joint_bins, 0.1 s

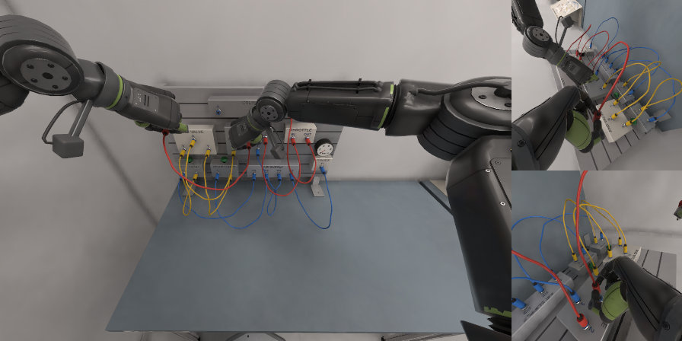R joints 114 17 -106 85 93 -47 -40, 588 24 1146, 67 -18 -72, -5 96 -29, 3, tips 18 33 107, 19 57 108, 6 45 64, -11 43 56, -22 41 51. L joints 129 60 -99 114 95 -63 -39, 493 218 1249, 66 29 -69, -21 96 21, 3, tips 17 -33 107, 18 -58 108, 7 -45 64, -10 -43 57, -21 -41 52. Torso joints 468. Base. Head 0 40. Camera 109 2 1446, 76 0 -65, 0 -100 0

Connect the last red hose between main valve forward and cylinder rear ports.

127 127 128 126 128 128 127 0 128 128 128 128 128 128 128 128 128 128 128 128 128 128 128 128 128 128 128 128 128 128 0 128 128 128 128 128 128 128 128 128 128 128 128 128 128 128 128 128 128 128 128 128
